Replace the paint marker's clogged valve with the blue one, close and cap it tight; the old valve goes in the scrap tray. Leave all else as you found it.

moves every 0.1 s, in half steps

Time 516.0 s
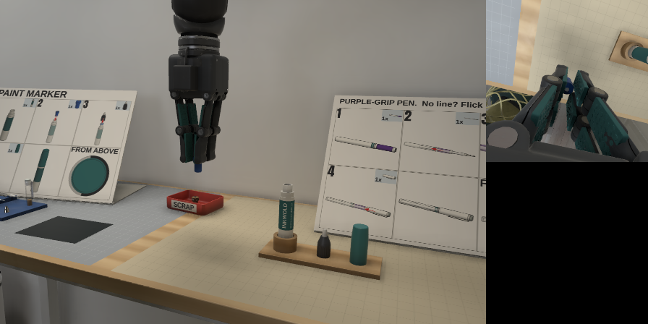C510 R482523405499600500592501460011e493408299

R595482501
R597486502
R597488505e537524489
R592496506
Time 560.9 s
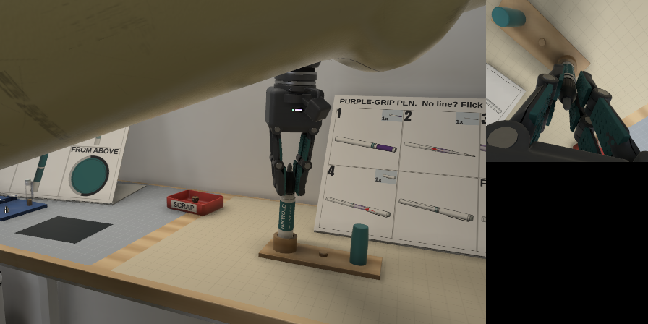C510 R519535404499600509400500492018e546470283

R500502493506500501500
R500502496504500500500
R500502496
hold
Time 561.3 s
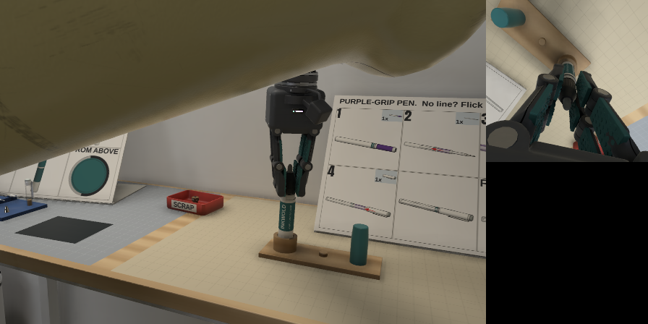C510 R519535404499599512400500492018e547471280

hold
R501502498501520503500
R501502498499544506500e498494499
R501502498499568509500
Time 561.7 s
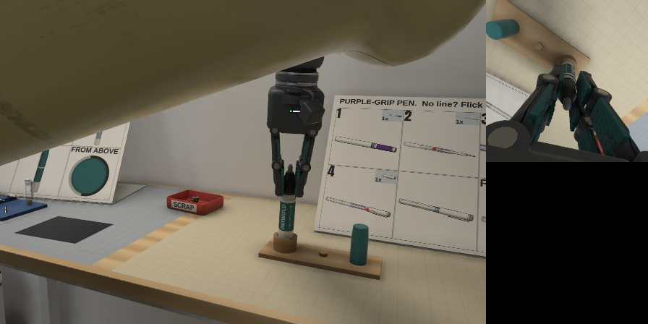C510 R519535403499599512401497515018e546470279

R501502498498588511500e494480499
R500502500497596512500
R498502499499598513500e489476498
R498502499500598512500
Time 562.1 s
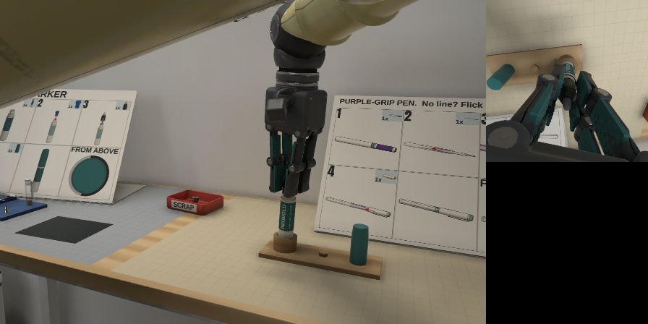C510 R519535403499599512437490577018e544465279

R500502500498598511500e488474500
R500502500497598512500
R498502499499598513500e488472500
R498504499500598512500
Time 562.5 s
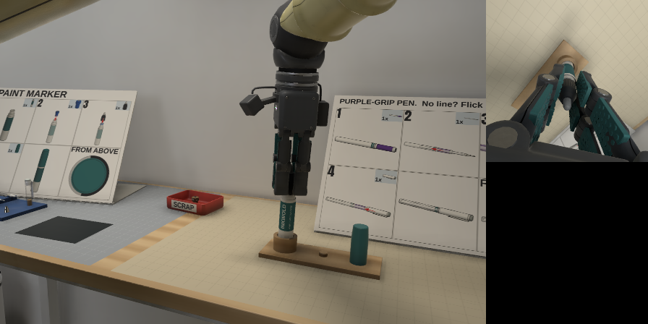C510 R519535403499599512506488599018e542458280

R498504499500598512500e486472501
R498504499499598513500
R500504500499596513500e485470502
R500504500499596513500
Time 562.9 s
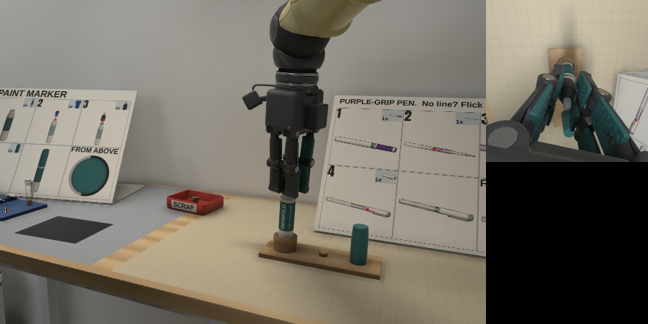C510 R519535403499599512572492569018e538451281

R501504498498598511500e479466504
R499504497498598511500
R499504497499598513500e475462506
R499502497499598513500
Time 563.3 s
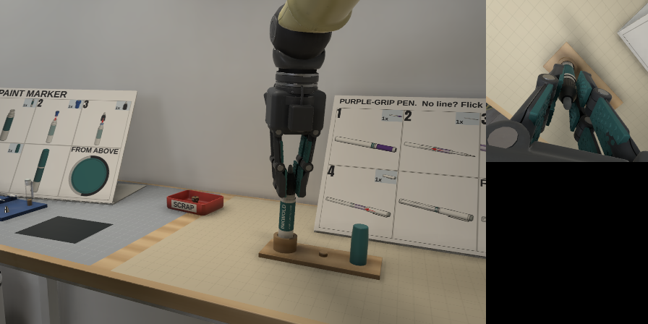C510 R519535403499599513600501502018e533443282

R501502498497596512500e472460511
R501502498497596512500
R501502498497598512500e466460514
R498502499497598512500
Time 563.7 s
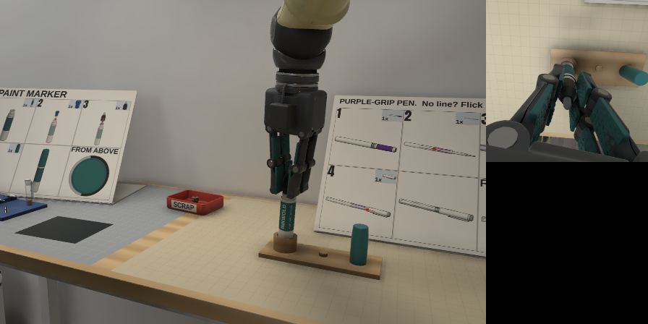C510 R519535404499599512581508441018e526434285

R501502498499598513500e461456518
R499502497499598513500e461456518
R499502497498594511500
R499502497499576509500e461466518
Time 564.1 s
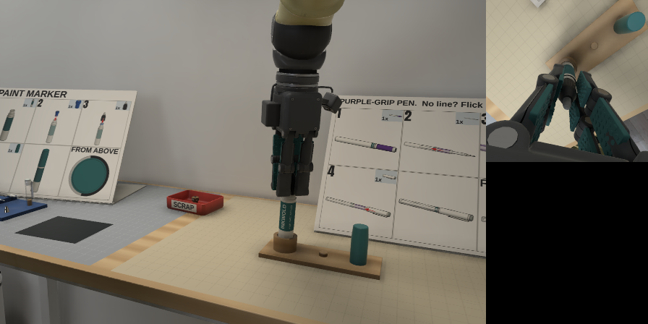C510 R519535404499599512520512403018e516423289

R499502497499556506500
R501502498500530504500
hold
hold
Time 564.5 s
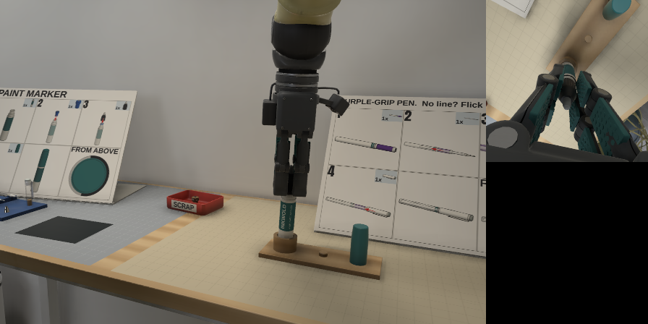C510 R519535404499599512494512401018e512420291

R499502497501512503500
R499502497500526504500
R498502499500534504500e482486510
R498502499500542504500
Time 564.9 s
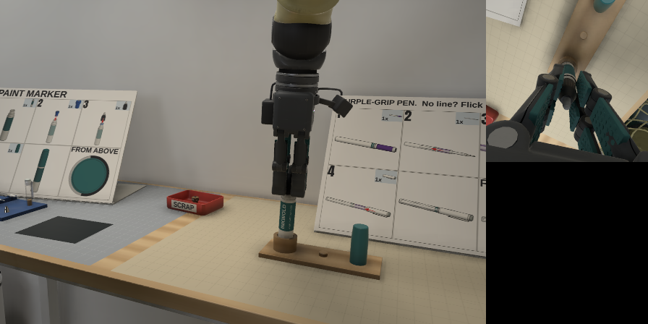C510 R519535403499599512473512404018e509418292

R498502499499546506500e475482515
R498502499499548506500
R498502499500550507500
R498502499500550507500e472482516
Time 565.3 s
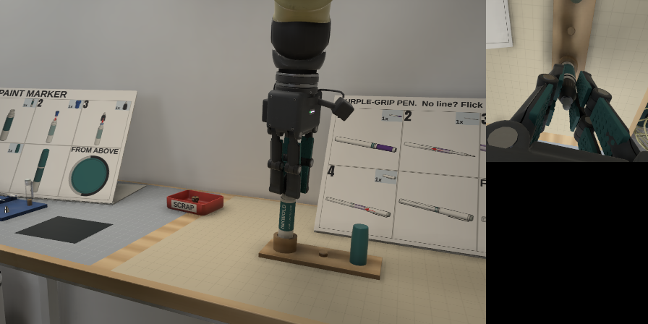C510 R519535404499599512440509420018e502413296

R498502499499548506500
R499502497499546506500
R499502497500542504500e476488513
R499502497500534504500
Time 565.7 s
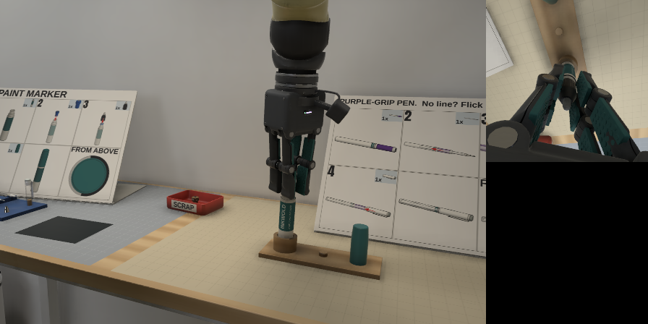C510 R519535404499599512420507441018e497410300

R499502497498520503500
hold
hold
R498502499500510500500
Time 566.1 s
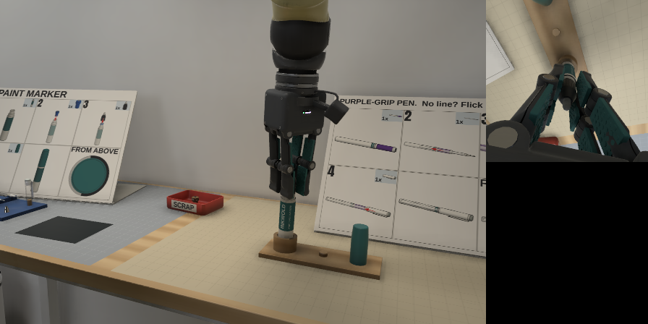C510 R519535404499599512414505448018e495409300

R498502499499518502500
R498502499499520502500
R499502497501520503500
R499502497501516503500
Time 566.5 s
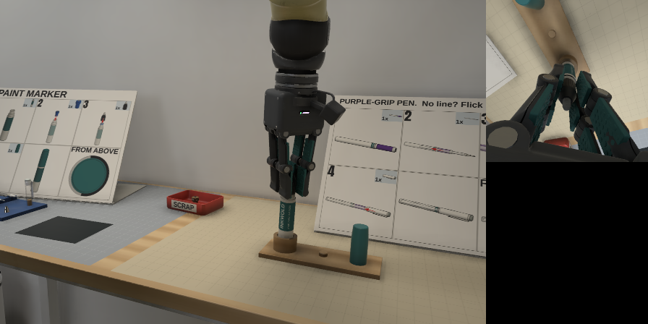C510 R519535404499599513408504460018e492408302

R499502497499512502500
hold
hold
R497500501497502501500
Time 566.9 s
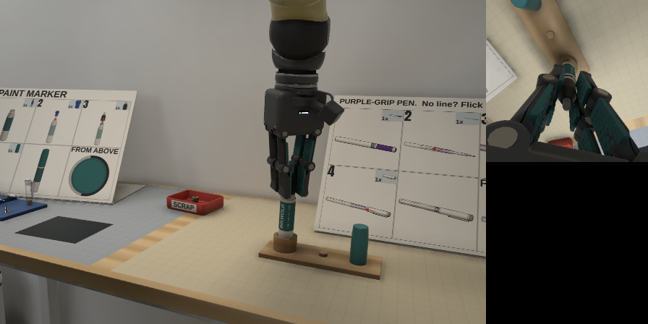C510 R519535404499599513407504463018e491407303

R498500503493502500500
R498500508488502500500
R497500510488500500500
R497500510489500498500
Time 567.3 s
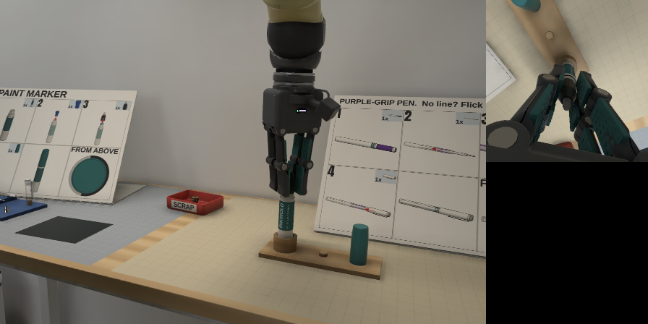C510 R518535405500600505407502464018e489408308

R499500509491500499500
R500500507493500500500e501506517
R500500504496500500525
R499500502
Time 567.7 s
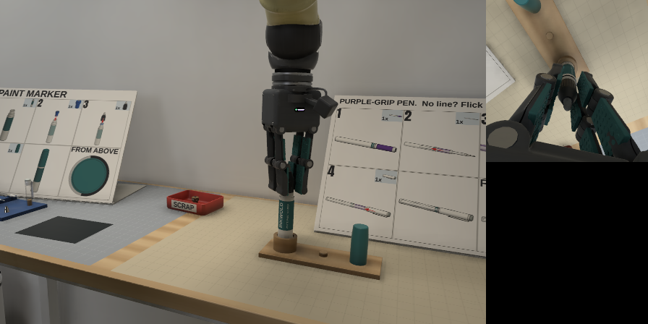C510 R518535407500600501407500464030e488409312

R499498502498500499500
hold
hold
R500494500
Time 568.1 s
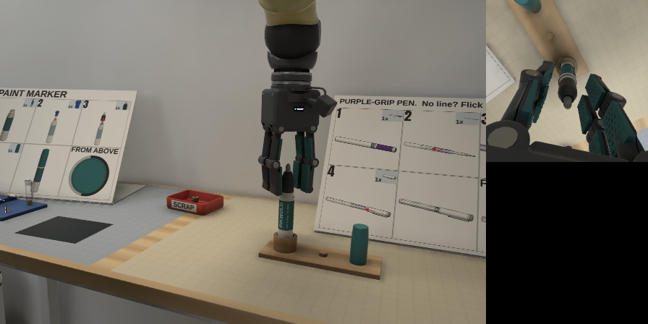C510 R518535407500600500407500464043e487409313

R499486502
R499474502
R500466500e499492483
R500462500
